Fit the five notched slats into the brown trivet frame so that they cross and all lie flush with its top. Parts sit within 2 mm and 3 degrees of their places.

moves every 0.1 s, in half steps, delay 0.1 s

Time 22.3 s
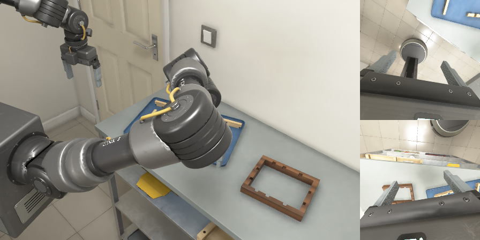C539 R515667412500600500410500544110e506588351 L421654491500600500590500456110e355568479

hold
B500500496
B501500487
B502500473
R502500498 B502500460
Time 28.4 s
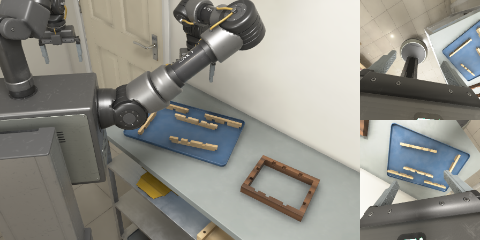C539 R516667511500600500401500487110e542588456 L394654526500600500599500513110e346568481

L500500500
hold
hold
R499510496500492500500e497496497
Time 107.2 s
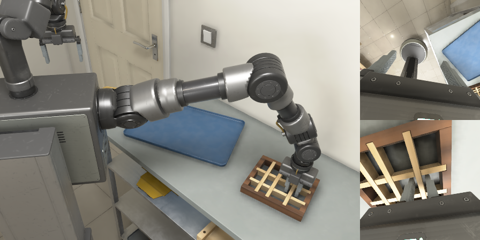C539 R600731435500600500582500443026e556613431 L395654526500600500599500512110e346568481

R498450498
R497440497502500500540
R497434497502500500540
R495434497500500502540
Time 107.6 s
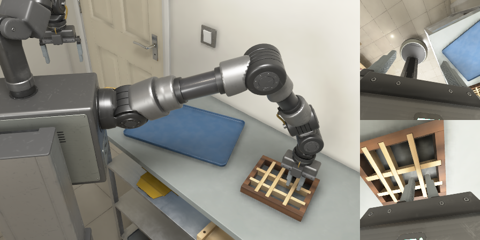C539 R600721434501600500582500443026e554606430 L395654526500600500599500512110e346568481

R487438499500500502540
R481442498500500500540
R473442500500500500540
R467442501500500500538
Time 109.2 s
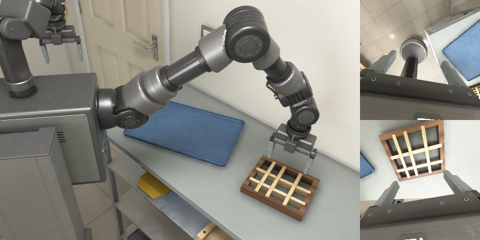C539 R589695434500600501582500443109e539581427 L395654526500600500599500512110e346568481

hold
hold
hold
hold
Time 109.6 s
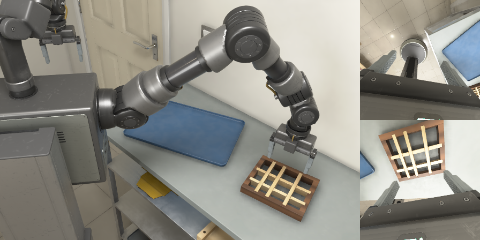C539 R589695434500600501582500443109e539581427 L395654526500600500599500512110e346568481

done
